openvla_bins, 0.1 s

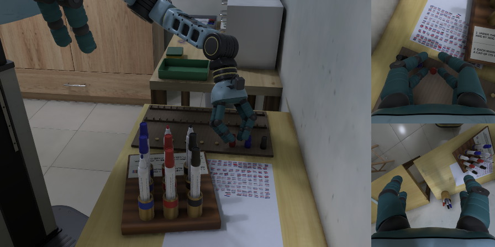R -151 -61 304, 0 86 51, 55 -43 72, 112, tips 19 -66 131, 19 66 131, -19 66 131, -19 -66 131. L 119 30 824, 15 99 -7, -97 13 -22, 17, tips 19 17 131, 19 -17 131, -19 -18 131, -19 17 131. Base. Camera 1241, 0 -86 -51

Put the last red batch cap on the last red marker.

128 128 128 128 128 128 255 128 128 128 128 128 128 128 128 128 128 128 128 128 128 128 128 128 128 22 128 126 128 128 129 128 128 129 128 128 127 128 128 128 128
